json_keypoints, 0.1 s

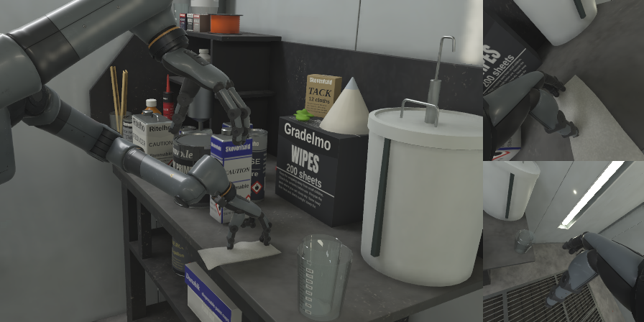R 593 37 402, 0 0 -100, 100 0 0, 96, tips 17 -13 122, 29 106 123, 6 107 125, -18 107 121. L 574 415 17, 1 1 -100, -80 -60 -1, 78, tips 16 1 124, 28 -96 125, 6 -93 124, -13 -40 65. Camera 857 -715 598, -25 92 -30, 96 27 3
{"right": {"points": [593.3, 36.9, 521.9, 535.3, 36.9, 401.9, 651.3, 37.0, 401.9], "thumb": [16.8, -12.7, 121.9], "index": [29.1, 106.0, 123.5], "middle": [5.6, 107.0, 124.6], "ring": [-18.0, 106.8, 121.1]}, "left": {"points": [572.9, 413.5, 136.9, 534.3, 385.1, 16.4, 613.0, 443.9, 17.3], "thumb": [16.2, 0.5, 124.3], "index": [28.0, -95.6, 124.8], "middle": [5.6, -92.9, 124.0], "ring": [-13.1, -39.7, 65.4]}}

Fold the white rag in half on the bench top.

{"right": {"points": [595.0, 37.5, 521.2, 536.9, 37.5, 401.3, 652.9, 37.6, 401.2]}, "left": {"points": [570.6, 412.2, 131.8, 524.4, 378.5, 11.5, 616.8, 447.8, 12.1], "thumb": [17.0, 10.9, 122.6], "index": [28.5, -102.0, 124.2], "middle": [5.6, -103.0, 124.1], "ring": [-13.2, -39.7, 65.9]}}
